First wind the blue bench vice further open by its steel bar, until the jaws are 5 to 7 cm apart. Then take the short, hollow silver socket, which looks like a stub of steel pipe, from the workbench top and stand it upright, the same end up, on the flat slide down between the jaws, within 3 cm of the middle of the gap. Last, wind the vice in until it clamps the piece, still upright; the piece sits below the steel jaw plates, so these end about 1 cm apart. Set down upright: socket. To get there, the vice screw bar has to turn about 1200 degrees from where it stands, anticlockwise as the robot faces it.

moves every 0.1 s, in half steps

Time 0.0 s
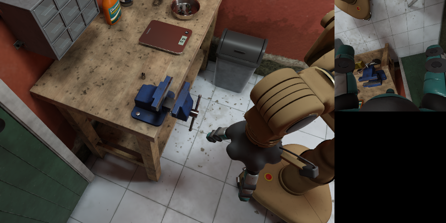C559 R540626294500600500407500463133t500420620i569540620m431540620e612506321

hold
hold
R500506500e500506500
R500514500e500514500
R500520500e501522501
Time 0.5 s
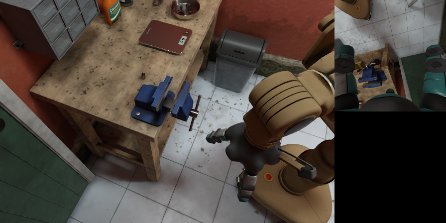C559 R540628294500600500407500463133t500420620i569540620m431540620e612507321

R501524501e503528500
R501530501e501532501
R500536500e500538500
R500544500e499542499
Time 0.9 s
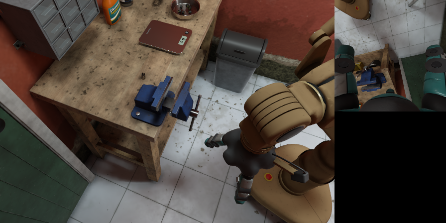C559 R540635294500600500407500463133t500420620i569540620m431540620e612514321

R501550499e496546498
R501548499e496546498
R500546500e499546499
R501540501e500542500
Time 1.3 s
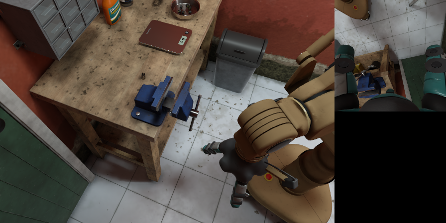C559 R540646294500600500407500463133t500420620i569540620m431540620e611524321

R501542501e500542500
R501542501e500542500
R500538500e500540500
R500540500e500540500
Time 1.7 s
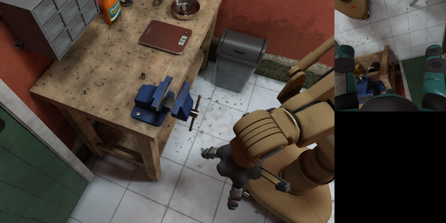C559 R540655294500600500407500463133t500420620i569540620m431540620e611533321

R500540500e500540500
R500538500e500538500
R500532500e503536500
R503536500e503538500
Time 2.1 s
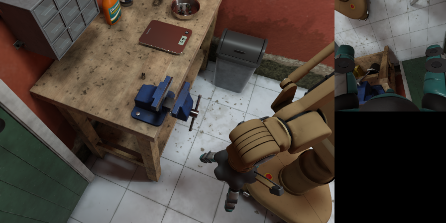C559 R540663294500600500407500463133t500420620i569540620m431540620e611541321

R503540500e500542500
R500544500e500544500
R500542500e500542500
R500540500e500540500
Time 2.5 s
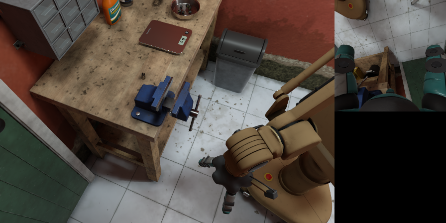C559 R540672294500600500407500463133t500420620i569540620m431540620e611550321

R501538501e500540500
R500540500e501542501
R500540500e501542501
R500542500e500542500
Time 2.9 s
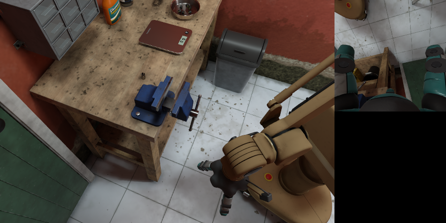C559 R540681294500600500407500463133t500420620i569540620m431540620e611559321

R501542501e500542500
R501540501e501540501
R501538499e500540500
R501540499e500542500
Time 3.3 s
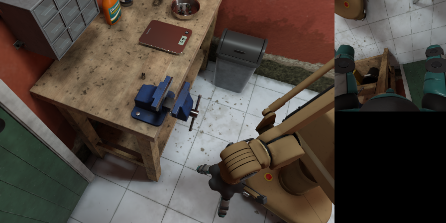C559 R540690294500600500407500463133t500420620i569540620m431540620e611568321

R500544500e500544500
R500540500e500542500
R500540500e500542500
R501542501e500542500
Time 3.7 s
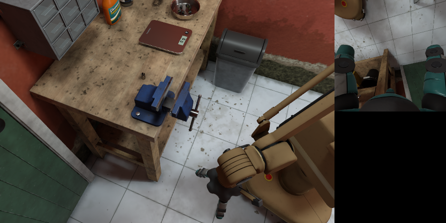C559 R540698294500600500407500463133t500420620i569540620m431540620e611577321

R500538500e500540500
R500540500e500542500
R500542500e500544500
R500542500e500544500
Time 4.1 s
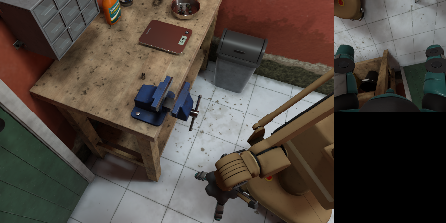C559 R540708294500600500407500463133t500420620i569540620m431540620e611586321

R501544501e500544500
R503546500e499544499
R500540500e500540500
R500536500e500538500
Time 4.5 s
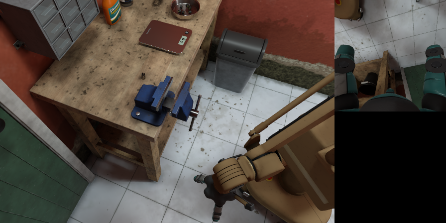C559 R540716294500600500407500463133t500420620i569540620m431540620e611595321

R500536500e501540501
R500536500e504540502
R500530500e504534502
R501522501e504526502
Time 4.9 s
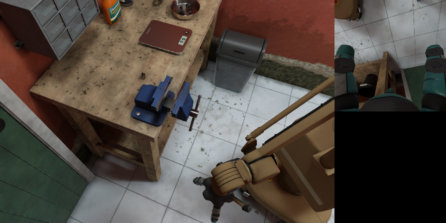C559 R540724294500600500407500463133t500420620i569540620m431540620e612603321

R501514501e501516501
R500508500e500510500
hold
hold
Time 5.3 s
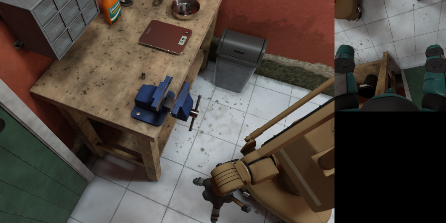C559 R540726294500600500407500463133t500420620i569540620m431540620e612606322

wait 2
Rt500503499i508505494m498501498
Rt500518505i507504495m512493505
Rt500531506m514492505
Rt500531503i507504494m514492505
